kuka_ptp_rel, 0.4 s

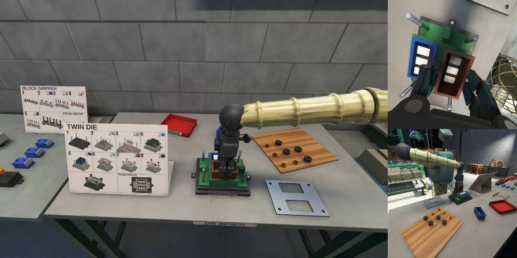R joints 112 47 67 127 -82 -76 -10, 573 -130 133, 0 0 -100, -100 5 0, 59. Torso joints 638. Base. Camera 137 -2 659, 79 -1 -62, -1 -100 0

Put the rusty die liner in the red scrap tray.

PTP_REL {A1 3.10, A2 0.25, A3 2.42, A4 -0.78, A5 4.59, A6 -2.92, A7 -1.27}
GRIP(45.4)
